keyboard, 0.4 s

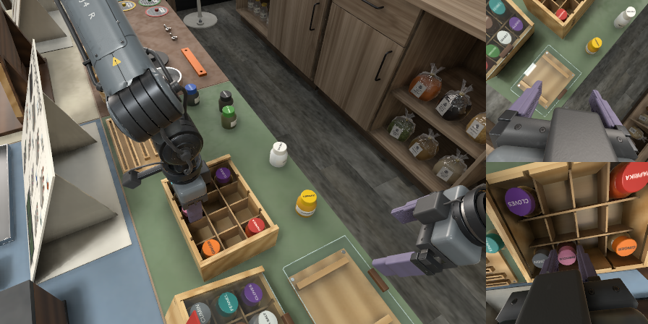R -101 553 336, -1 100 0, 48 1 -88, 38. L 246 447 215, -36 91 23, 54 0 84, 94. Base. Camera 1415, 1 77 64, 100 -1 0

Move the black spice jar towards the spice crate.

R> r14 w2
